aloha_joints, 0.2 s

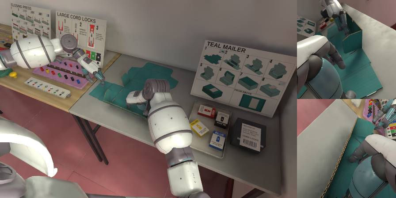R joints 40 36 -36 106 64 -71 -52, 600 -102 819, 17 -2 -98, 6 100 -1, 77, tips 21 -9 153, 21 123 155, 8 54 93. L joints 62 48 -57 88 102 -67 -70, 657 197 854, -1 -11 -99, 4 99 -11, 37, tips 23 -19 144, 22 -98 147, 8 -55 93. Torso joints 523. Base. Camera 109 -414 1548, 59 30 -74, 42 -90 -3
[1.083, 0.832, -0.995, 1.531, 1.785, -1.174, -1.216, 0.31, 0.023, -0.019, 0.144, 0.022, -0.098, 0.147, 0.008, -0.055, 0.093, 0.693, 0.621, -0.630, 1.847, 1.121, -1.233, -0.914, 0.65, 0.021, -0.009, 0.153, 0.021, 0.123, 0.155, 0.008, 0.054, 0.093, 0.523, 0.000, 0.000, 0.000]

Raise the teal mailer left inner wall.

[1.064, 0.811, -0.994, 1.473, 1.779, -1.169, -1.269, 0.32, 0.022, -0.018, 0.142, 0.023, -0.097, 0.142, 0.008, -0.054, 0.093, 0.706, 0.613, -0.655, 1.833, 1.082, -1.255, -0.900, 0.62, 0.022, -0.008, 0.153, 0.025, 0.120, 0.156, 0.008, 0.054, 0.093, 0.522, 0.000, 0.000, 0.000]
